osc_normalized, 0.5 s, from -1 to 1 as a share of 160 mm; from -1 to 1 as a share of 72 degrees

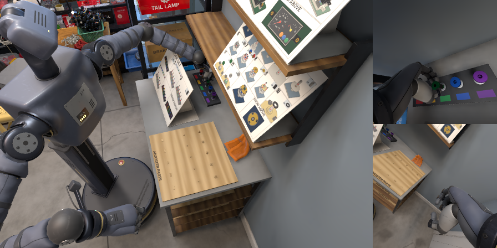R 441 -300 352, 0 0 -100, 76 65 0, 11, tips 17 28 107, 17 66 108, 6 43 74, -10 40 66, -21 39 60. L 450 651 69, -9 -11 -99, -59 -79 14, 18, tips 16 -31 123, 23 -64 124, 6 -65 125, -9 -40 62, -21 -40 56. Base. Camera 661 -401 1082, -19 55 -81, 95 31 -1

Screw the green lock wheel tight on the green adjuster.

[0.000, 0.000, 0.000, 0.000, 0.000, 0.000, 0.76, 0.000, 0.000, 0.000, 0.000, 0.000, 0.000, 0.000, 0.000, 0.000, 0.000, 0.000, 0.000, 0.000, 0.000, 0.000, 0.003, -0.005, -0.004, -0.003, -0.001, -0.528, 0.93, -0.013, 0.032, 0.017, 0.005, -0.014, 0.009, 0.001, -0.011, 0.010, -0.006, 0.001, -0.019, -0.005, -0.002, -0.021, 0.000, 0.000, 0.000]
